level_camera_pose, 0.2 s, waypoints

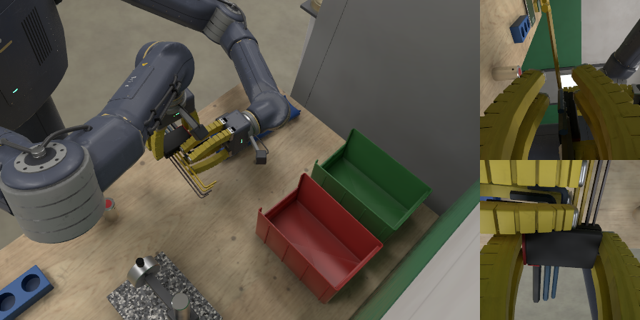R -97 857 574, 0 100 0, -79 0 -61, 72. L -62 858 525, -79 0 -61, 1 -100 0, 27. Camera 1929, 5 85 53, 100 -6 0
R476714394500600500421500439072 L484714381421500439501400500027

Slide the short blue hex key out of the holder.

R476714393500600500420500439062 L484714381421500439500400500000
